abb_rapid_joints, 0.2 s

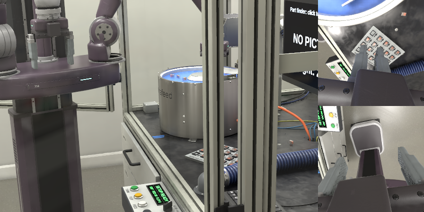R joints -19 -2 9 117 0 55 19, 337 -93 402, 0 0 -100, 0 -100 0, 94. L joints 62 19 26 97 0 38 71, 240 529 262, 0 0 -100, 73 68 0, 16. Torso joints 777. Base. Camera 1789 -535 673, -85 46 -27, 48 88 -4
T_ROB_R: MoveAbsJ [-19.0,-1.8,9.3,117.3,0.0,55.2,18.9], vmax, fine, tool0;
T_ROB_R: g_MoveTo 94.0;
T_ROB_L: MoveAbsJ [62.3,19.1,26.1,96.7,0.4,38.0,70.5], vmax, fine, tool0;
T_ROB_L: g_MoveTo 16.5;
Set_torso [777.4];
Set_base [0.0,0.0,0.0];

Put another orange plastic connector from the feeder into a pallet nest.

T_ROB_L: MoveAbsJ [64.1,18.2,25.8,97.2,0.0,38.9,78.0], vmax, fine, tool0;
